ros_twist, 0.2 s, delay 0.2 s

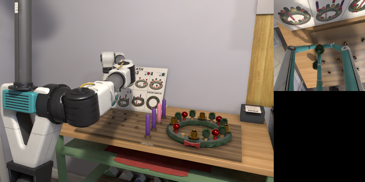R 711 72 907, 0 0 -100, -65 -76 0, 33, tips 0 -21 198, 20 11 199, -22 13 199. Base. Camera -540 -656 1371, 89 38 -25, 39 -92 -1

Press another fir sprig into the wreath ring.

twist: {linear: {x: -0.082, y: -0.225, z: 0.130}, angular: {x: -0.04, y: 0.12, z: 0.01}}
gripper: {position: 0.019}
thumb: {thumb_x: 0.000, thumb_y: 0.000, thumb_z: 0.000}
index: {index_x: 0.000, index_y: 0.000, index_z: 0.000}
middle: {middle_x: 0.000, middle_y: 0.000, middle_z: 0.000}
cmd_vel: {linear: {x: 0.000, y: 0.000}, angular: {z: 0.00}}
